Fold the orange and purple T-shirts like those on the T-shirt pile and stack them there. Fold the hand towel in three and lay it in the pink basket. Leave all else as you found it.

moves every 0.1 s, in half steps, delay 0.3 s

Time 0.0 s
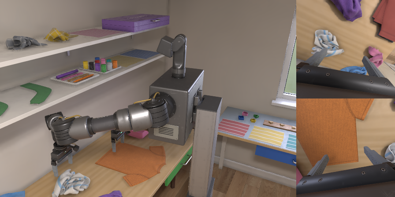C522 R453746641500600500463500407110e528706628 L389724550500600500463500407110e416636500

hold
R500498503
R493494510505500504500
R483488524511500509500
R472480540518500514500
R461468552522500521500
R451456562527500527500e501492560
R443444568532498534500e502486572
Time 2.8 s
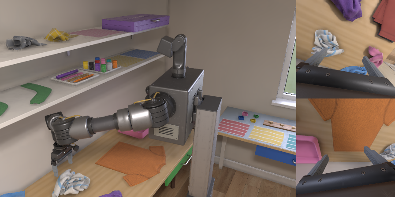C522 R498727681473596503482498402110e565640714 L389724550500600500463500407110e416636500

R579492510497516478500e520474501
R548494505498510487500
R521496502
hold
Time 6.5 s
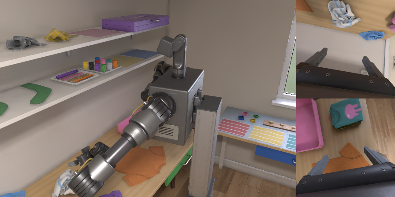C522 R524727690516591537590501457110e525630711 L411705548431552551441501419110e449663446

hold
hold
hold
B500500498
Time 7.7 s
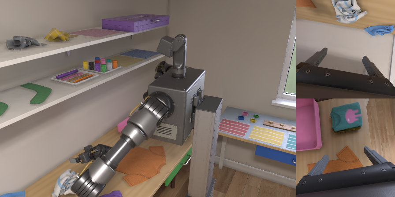C522 R533727692518590538590500457110e536630712 L412704557433547557435500424110e443666454

B500500444
L500500503 B500500438
B500500433
R503500500 B500500430
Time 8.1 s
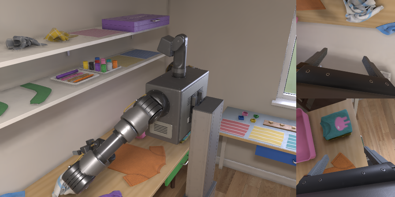C522 R552727693524590536583500445110e559630712 L413704576441547566425500434110e429666471

B500500426
B500500423
L502498499 B500500419
B500500417
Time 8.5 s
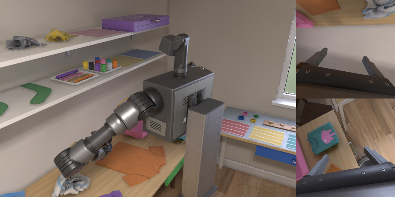C522 R579727689530590530571500429110e591630707 L420704603456547576414500450110e414666497

B500500416
B500500414
B500500413
L500500500 B500500412
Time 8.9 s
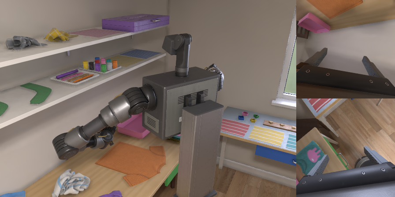C522 R610727678536590522552500415110e626630692 L435704632475547585404500472110e404666531

B500500413
B500500414
B500500415
B500500417
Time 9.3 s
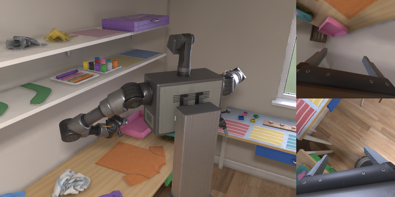C522 R639727658541590512529500404110e658630668 L458704658498547588400500497110e402666569

B500500421
B500500424
B500500427
B500500431
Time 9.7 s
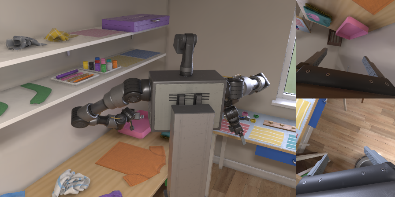C522 R662727633542591502504500400110e682630638 L486704678519547586402500522110e410666604

B500500436
R500500500 B500500441
B500500446
R498500501 L497500500 B500500451
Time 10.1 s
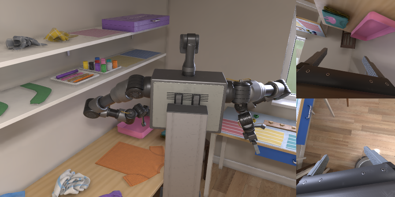C522 R675727607542591493483500401110e696630608 L513704688537547580409500542110e423666632

B500500456
B500500462
B500500469
B500500477
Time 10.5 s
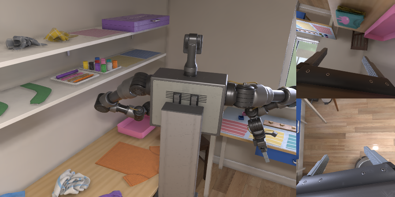C522 R682727587540591486468500405110e702630586 L534704692549547573417500556110e435666650

L497500500 B500500483
R500498503 B500500490
B501500496
L497500500 B507500499
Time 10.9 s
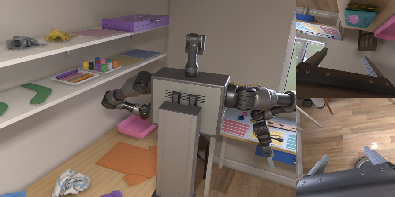C522 R684727575539591483460500408110e704630575 L545704693555547569422500563110e443666658

B519500500
B532500500
B543500500
R504504509 B553500500
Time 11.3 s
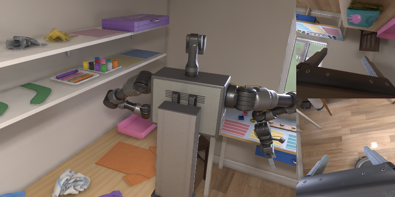C522 R685726575539590483458500409110e706630576 L547703694556547568423500564110e445666662

B560500500
L501500502 B564500499
B564500499
B563500499
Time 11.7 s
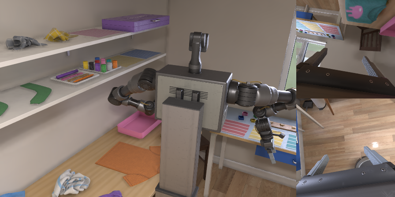C522 R693727593539590482458500409110e715630596 L556704712556547568423500564110e454666681

B560500499
B552500499
B543500499
B532500500
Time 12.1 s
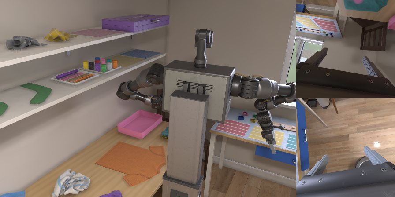C522 R704727618539590482458500409110e726630620 L567704737556547568423500564110e465666706

B520500500
B508500501
B500500505
B499500513
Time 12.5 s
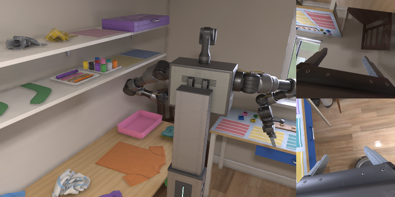C522 R712727633538590482458500409110e732630633 L575704753556547568423500564110e471666719

B500500523
R499500506 B500500532
L499502506 B500500539
L497500502 B500500546
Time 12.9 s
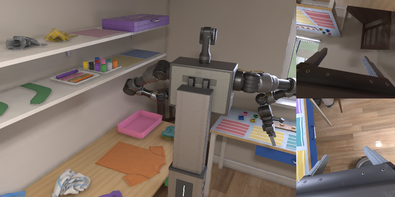C522 R711727636539591483460500408110e731630638 L572703752555547569422500562110e468666716

B500500553
B499500560
L499500498 B499500566
R498500501 B500500571
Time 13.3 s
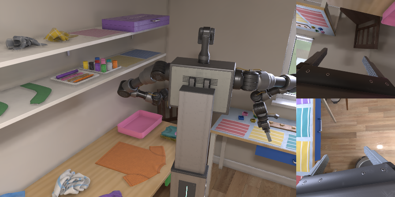C522 R708727654541590488472500404110e727630659 L555704752546547575415500552110e455666700

L498502501 B501500576
B500500579
R498500501 L499500498 B500500582
B500500583
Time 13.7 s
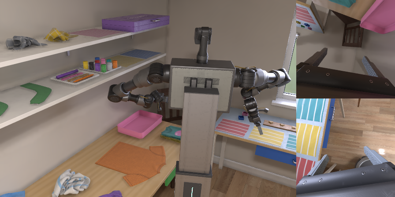C522 R698727679542591496491500400110e715630689 L528704744530547583406500534110e440666673

B500500584
B500500585
B500500583
B500500582
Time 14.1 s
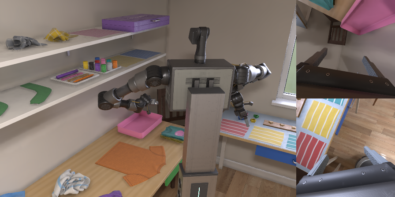C522 R679727706542590507516500401110e692630721 L499704729509547588401500510110e430666638

B500500580
B500500576
B500500571
B500500566
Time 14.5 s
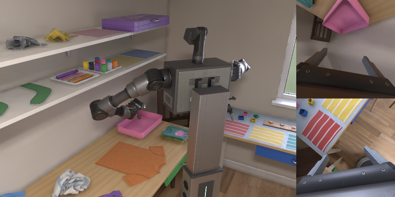C522 R654727729539590517539500408110e664630746 L474704707488547587401500486110e429666603

R503500500 B500500561
B500500555
B500500546
B500500539
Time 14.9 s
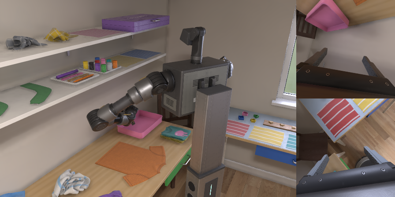C522 R629727742535590524557500418110e636630761 L457704683470547583406500466110e435666574

L501500502 B500500531
R503500500 B500500523
B500500514
R504500499 L502498503
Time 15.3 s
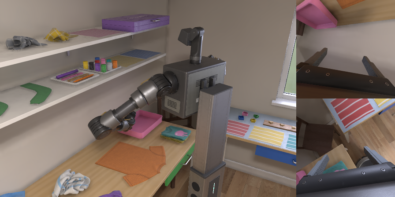C522 R612727748531590529568500426110e619630767 L449704667459547578411500454110e441666557

hold
hold
hold
hold
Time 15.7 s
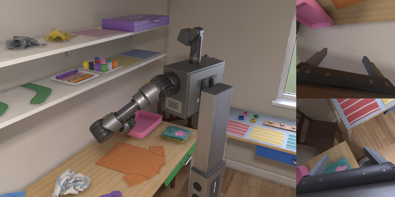C522 R607727749530590530570500429110e615630768 L448704663456547577413500450110e443666554

hold
R500504500 L500504500
R500514500e500516500 L500514500e500516500
R500530500e500532500 L500530500e500532500
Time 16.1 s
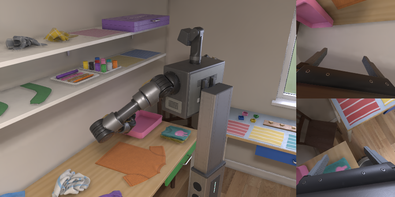C522 R608727749530590530570500429110e615630768 L448704663456547577413500451110e443666554

R500546500e500546500 L500546500e500544500
R500556500e499552498 L500556500e503548500
R500552500e499550498 L500554500e503548500
R500546500e500546500 L500548500e502546499
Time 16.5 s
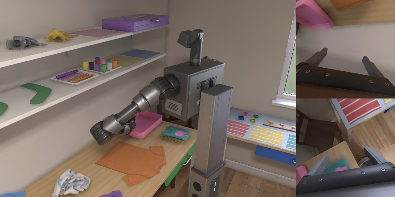C522 R608733749530590530570500429110e615636768 L448709663456547577413500451110e443672554

R500540500e500542500 L502540499e500542500
R500542500e500542500 L502540499e500542500
R500540500e500542500 L500540500e500542500
R500542500e500542500 L500542500e500542500
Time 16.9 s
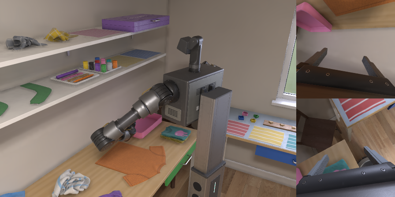C522 R608743749530590530570500429110e615646768 L448720663456547577413500451110e443681554

R500534500e501536502 L500534500e497538500
R500520500e501524502 L500520500e496528501
hold
hold
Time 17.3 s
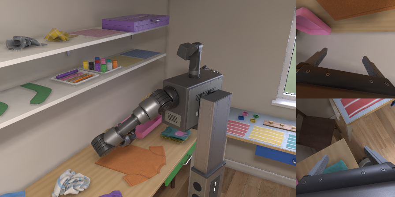C522 R608751749530590530570500429110e615654768 L448728663457547577413500451110e443689554

hold
hold
hold
R486502490498496501496e478496503 L503506510494506499496
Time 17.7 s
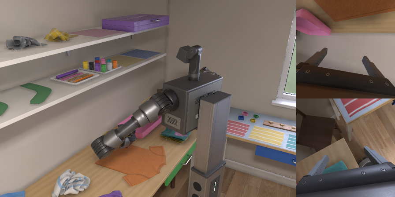C522 R608752749530590530570500429110e615655768 L448729663456547577413500451110e443691554

R468502479495492503489e450490502 L505512524487510499489
R444506466492490503500e415488501 L503520535480516499500
R431510458491488504494e406496496 L505528541474520499484
R426510455491486504500e411508489 L503532542470522499500
R429508452489484505493e424508486 L506532543469522498493
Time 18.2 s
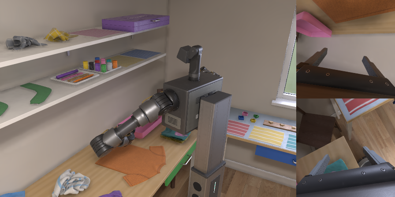C522 R604752746528592529573500431099e606654768 L449730667460551576411498455101e438687559

R429506452489484505500e418496485 L509530543469522498500
R430506457489486505493e423492481 L507528541470522499493
R427506459489486505500e437494484 L505528541470524499500
R425506460489486505493e447502481 L505530541469524498493
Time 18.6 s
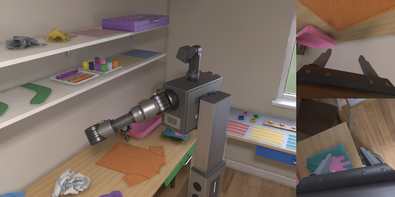C522 R589754737522594525579498439086e588655766 L449736676471566570405491470085e430676574

R427508459490486507500e450504482 L505530541469522498500
R427510456490484507493 L503528539470522499493
R426510455490484507500 L502528540470522499500
R426508455489486505493 L502528540470522499493
